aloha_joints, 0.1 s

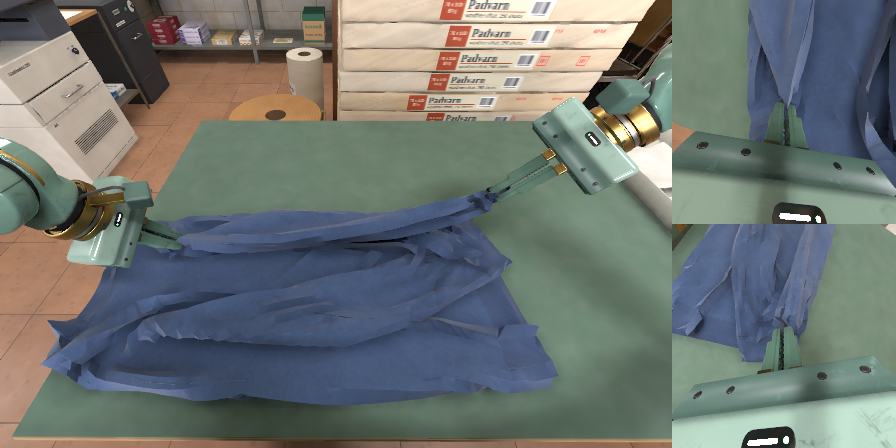R joints 66 56 -30 104 148 -116 -46, 499 -239 948, -4 66 -75, 80 47 38, 3. L joints 74 75 -60 132 99 -82 -18, 477 265 861, 36 -27 -89, -92 6 -39, 4. Torso joints 192. Base. Head 0 50. Camera 212 0 1219, 64 0 -77, 0 -100 0
[1.296, 1.317, -1.051, 2.305, 1.729, -1.430, -0.311, 0.04, 1.157, 0.977, -0.519, 1.821, 2.580, -2.018, -0.797, 0.03, 0.192, 0.000, 0.000, 0.000, -0.001, 0.873]

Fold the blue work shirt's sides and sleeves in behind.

[1.296, 1.317, -1.051, 2.306, 1.728, -1.430, -0.312, 0.02, 1.079, 1.023, -0.472, 1.895, 2.635, -2.030, -0.914, 0.00, 0.192, 0.000, 0.000, 0.000, -0.001, 0.873]
